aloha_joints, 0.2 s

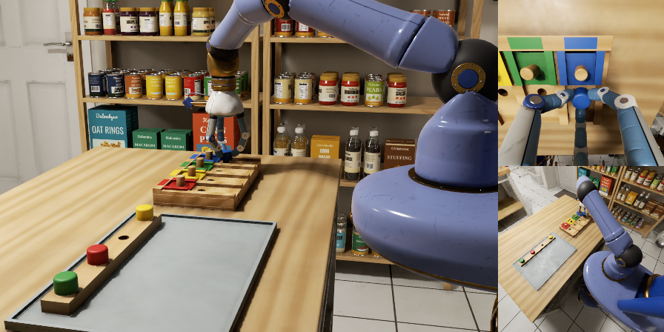R joints 12 63 -46 68 43 66 62, 540 -338 58, -1 -1 -100, -50 -86 2, 25, tips 0 -20 146, 18 10 146, -19 10 146. Torso joints 528. Base. Camera 227 916 384, 19 -94 -27, -98 -20 0
[0.203, 1.101, -0.796, 1.188, 0.754, 1.147, 1.088, 0.17, 0.000, -0.020, 0.146, 0.018, 0.010, 0.146, -0.019, 0.010, 0.146, 0.528, 0.000, 0.000, 0.000]

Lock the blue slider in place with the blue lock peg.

[0.204, 1.106, -0.794, 1.188, 0.757, 1.141, 1.088, 0.07, 0.000, -0.006, 0.139, -0.002, -0.001, 0.135, 0.000, -0.001, 0.135, 0.528, 0.000, 0.000, 0.000]
